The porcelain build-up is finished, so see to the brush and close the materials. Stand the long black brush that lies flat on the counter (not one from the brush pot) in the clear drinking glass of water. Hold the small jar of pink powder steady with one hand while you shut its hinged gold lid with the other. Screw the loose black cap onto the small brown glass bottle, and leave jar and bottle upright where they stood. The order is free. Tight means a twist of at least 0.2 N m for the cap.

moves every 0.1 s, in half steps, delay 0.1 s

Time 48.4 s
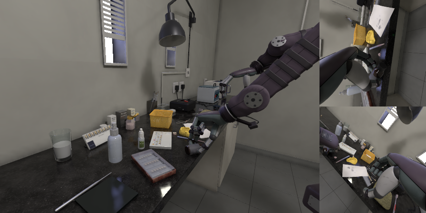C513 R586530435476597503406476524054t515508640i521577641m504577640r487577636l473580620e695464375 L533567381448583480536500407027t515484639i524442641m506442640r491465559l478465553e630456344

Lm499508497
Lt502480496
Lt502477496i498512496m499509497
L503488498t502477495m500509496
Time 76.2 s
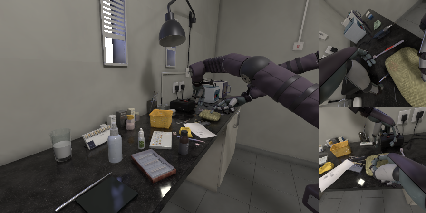C513 R591561462448573455436502577000t535589606i529618640m505531567r491530561l479530556e693485407 L563555502491599505450500413069t515500639i524416641m507416640r491468570l478468562e584499392

hold
L503498498i500499500m499501500
Lt500506501i498493501m499515495
Lt500514501i495483501m498536477
Lt500521499i494478500m500543456
Lt500516498i493482499m501532453
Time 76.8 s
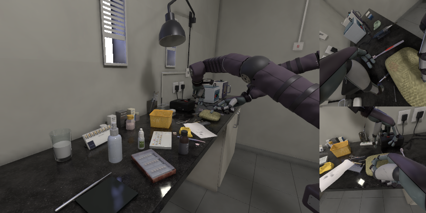C513 R591561462448573455436502576000t535589606i529618640m505531567r491530561l479530556e692485407 L563555502491599505450500413070t515503640i523412641m506426637r491468570l478468562e584499392

Lt500510497m502513470
Li498497499
Lm500500493
Lm500500494
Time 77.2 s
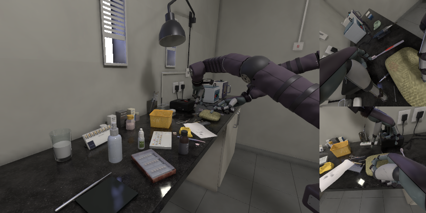C513 R591561462448573455436502576000t535589606i529618640m505531567r491530561l479530556e692485407 L563555502491599505450500413081t515524638i515390641m507465586r491468570l478468562e584499391

hold
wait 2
R503500500
R503502500
R502504499
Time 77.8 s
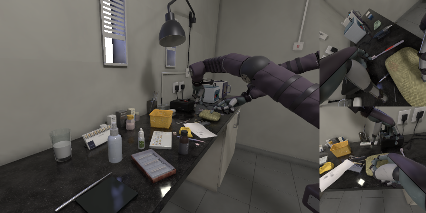C513 R591561462448573455436502576000t535589606i529618640m505531567r491530561l479530556e692485407 L563555502491599505450500413082t515524637i515390640m506465580r491468570l478468562e584499391

R503506498
R503506498
R503506498
hold
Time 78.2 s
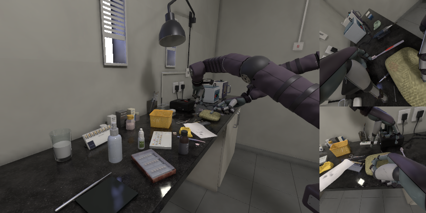C513 R591563462448573455436502576000t535589606i529618640m505531567r491530561l479530556e693485407 L563555502491599505450500413082t515524637i515390640m506465580r491468570l478468562e584499391

hold
hold
hold
R502500499
R502502499 Lt500493502i500506500
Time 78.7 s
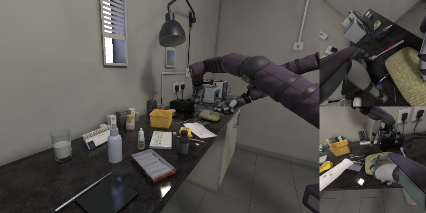C513 R592563462448573455436502576000t535589606i530618640m505531567r491530561l479530556e693485407 L563555502491599505450500413082t515524637i515390640m506465580r491468570l478468562e584499391

L502508496501502502500t500482502i500513500
R502502499 L501520494503504505500t500483502i500513500
L501532492503506508500t500487500i500513500
R502502499 L501536492504506509500t500492499i500513500
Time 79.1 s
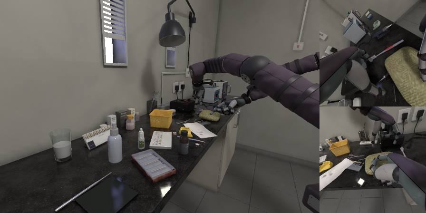C513 R591564462448573455436502576000t535589606i530618640m505531567r491530561l479530556e693485408 L563557502490599506449500414060t515509640i515402640m506465580r491468570l478468562e584498391

L501536492505506507500t500489491i500513495
R502502499i499499500 L501536494505506507500t500488486i500512489
L501534494t500490485i500512483
R503502498 L502534496t500489490i500511488
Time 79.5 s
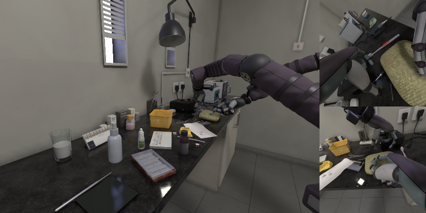C513 R591564463448573455436502576000t535589606i530618640m505531567r491530561l479530556e693486408 L563562501487599508447500415041t515497635i515417637m506465580r491468570l478468562e582497389

Ri498499501 L502532496t500488495i500511494
R503502498 L503532498t500490498i500510499
L502530499t500497499i500501499
R502502499 L502530499t500496499i501505497m500500498r500500498l500500499
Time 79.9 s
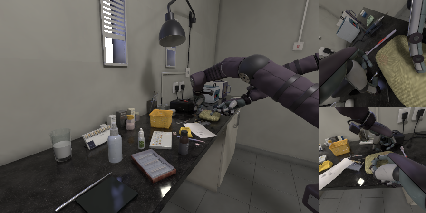C513 R592565462448573455436501576000t535589606i530618640m505531567r491530561l479530556e693486408 L563569500486599509445500416016t515481622i515434623m506465580r491468570l478468562e581498389

L502520499t501497500i501505500m500499500r500500501l500500501
R502502499 Lt500500501i500504501r500500501
L502500499501500502500t500499501i500503502m500500501l500500501
R502502499 Lt500500499i500502499
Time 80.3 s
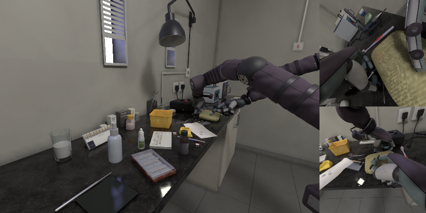C513 R591565462448572455436501576000t535589606i530618640m505531567r491530561l479530556e693486408 L563573501486599509446500416011t516478621i516439622m507465579r491468570l478468563e580499389

Ri498498500 Lt501492498i502509496m500500497r500500497l500500497
R502502499 Lt501491497i502510495m500500496r500500496
Lt500496499i500505498m500500496l500500497
R503502498 Lt500500502i499501504m500500503r500500502l500500502
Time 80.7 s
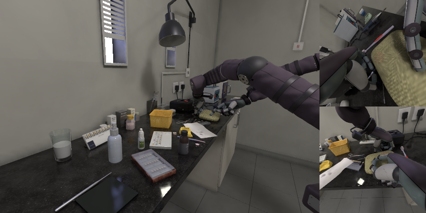C513 R591565463448572455436501576000t535589606i530618640m505531567r491530561l479530556e693486408 L563573501485598510446500416005t516474620i517444620m507465578r491468569l478468561e580499389

R503502498 Lt500501502i499500504
Ri497499501 Lt501498501i500502502r500500503
R502502499 Lt501496500i501505500
Lt501495500
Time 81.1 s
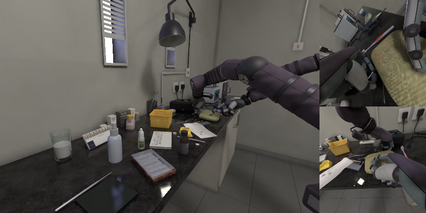C513 R591566462448572455436501576000t535589606i530618640m505531567r491530561l479530556e693486408 L563573501485598510446500416000t516471622i517447623m507465579r491468569l478468562e580499389

R502504499i498498501 Lt500500499i500501499
Lt500498499i500502498m500500497r500500497l500500498
Ri498497501 Lm500500496r500500496l500500497
Lt500497499m500500496
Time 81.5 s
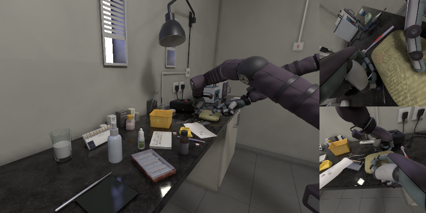C513 R591566462448572455436501576000t535589606i530618640m505531567r491530561l479530556e693486409 L563573501485598510446500416000t517470621i517448623m507465579r491468570l478468562e580499389

Li501503499m500500496r500499496l500499497
Lm500500496l500499497
R503504498 Lm500500496r500499497l500499497
Lt500497499m500499497r500499497l500499497
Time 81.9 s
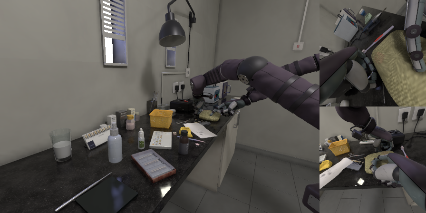C513 R591566462448572455436501576000t535589606i530617640m505531567r491530561l479530556e693486409 L563573500485598510446500416000t517469621i518449623m507465573r491467564l478467558e580499389

hold
hold
hold
R504504499
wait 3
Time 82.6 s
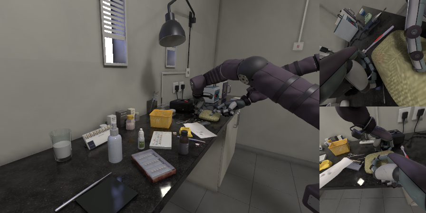C513 R591566462448572455436501576000t535589606i530618640m505531567r491530561l479530556e693487409 L563573500485598510446500416000t517469621i518449623m507464570r491466561l478466555e580499389

Ri497498501
R503504498
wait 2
L499498496500498500500
L494498492500492500500
Ri496497502 L486498488500486500500
L479498483500480500500
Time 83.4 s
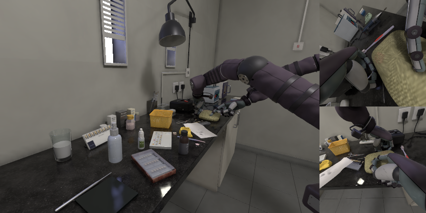C513 R591567462448572455436501576000t535589606i530618640m505531567r491530561l479530556e693487409 L562573500485598509447500415000t517469621i518449623m507464570r491466561l478466555e580499389

L473498482500478500500
L468498479500474500500
Ri497497501 L462498478500472500500
Ri497497500 L462498478501470502500
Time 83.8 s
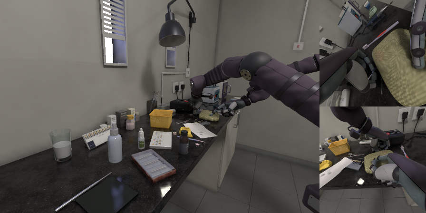C513 R591566462447572455436501576000t535589606i530618641m505531567r491530561l479530556e693487409 L558573497484598507457500410000t517469621i518448623m507464570r491466561l478466555e581496386

L457498477501466502500
L458498478500460500500
L451498476500458500500
L450498477500462500500
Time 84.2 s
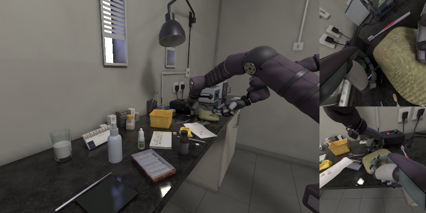C513 R591566462448572455435501576000t535589606i530617640m505531567r491530561l479530556e693487409 L551573494483598504476500403000t517469621i518449623m507464570r491466561l478466555e583491384

L445496477500470503500
L441496478500478503500
L441496478500482503500
L441498478500486500500
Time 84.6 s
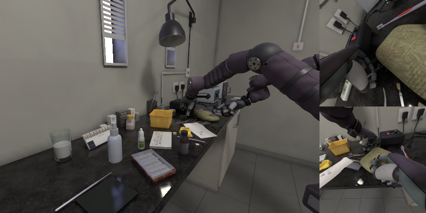C513 R591566462448572455435501576000t535589606i530617640m505531567r491530561l479530556e693487409 L542573490482598501495500400000t517469621i518449623m507464570r491466561l478466555e585489384

Ri496499501 L442498477500486500500
L441498475500488500500
L447498476500490500500
L453498479500492500500
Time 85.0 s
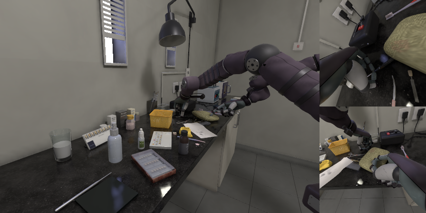C513 R591566462448572455435501576000t535589606i529618640m505531567r491530561l479530556e693487409 L532573486483598499503500400000t517468621i518449622m507464570r491466561l478466555e583491384

L463498482500492500500
L472498485
Ri497497501 L482498488
hold
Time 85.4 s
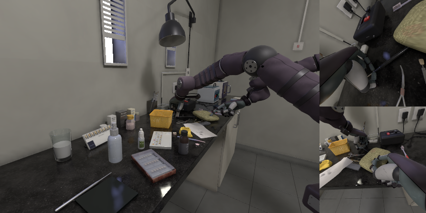C513 R591566462448572455435501576000t535589606i529618640m505531567r491530561l479530556e693487409 L525573483483598498508500400000t517468621i518449623m507464570r491466561l478466555e580492383

L498498497
hold
hold
Ri497498500 L499498498
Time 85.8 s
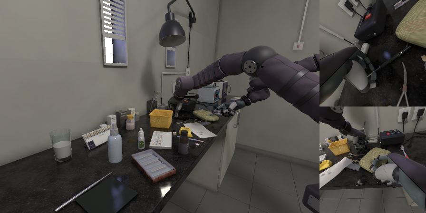C513 R591566462448572455435501576000t535589606i529617640m505531567r491530561l479530556e693487409 L523573482483598498508500400000t517468621i518449623m507464570r491466561l478466555e580492382

L490496497500496500500
L481492494500490500500
L479488490501482502500t501498500i500503499
L482486488501472502500
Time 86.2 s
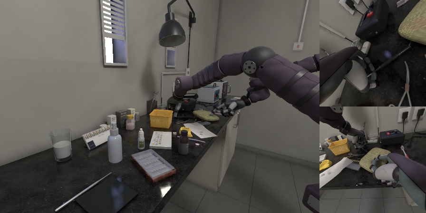C513 R591567462448572455435501576000t535589606i529617640m505531567r491530561l479530556e693487409 L521573482483598498511499401000t517468621i518449623m507464570r491466561l478466555e580492383

L490490485500464500500
Ri498498501 L499494484500458500500
L506498484500454500500
L511500485501454502500
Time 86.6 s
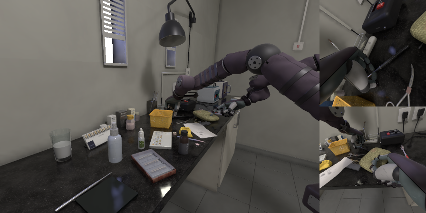C513 R591567462448572455435501576000t535589606i530618640m505531567r491530561l479530556e693487409 L519572479484599494531499405000t518469621i517450623m507464570r491466561l478466555e584490385

Ri497498502 L514504488500460503500
L513506491500468503500
L509506496498480501500
hold
